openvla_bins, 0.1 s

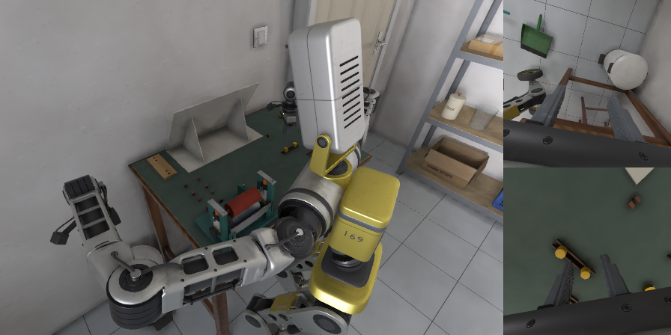R 158 -152 1299, -2 76 65, -17 -64 75, 38. L -375 210 765, -3 76 65, -68 -49 55, 60. Base. Camera 805, 2 -76 -65

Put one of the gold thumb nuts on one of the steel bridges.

140 119 143 127 110 114 88 128 128 128 128 128 128 140 128 128 128
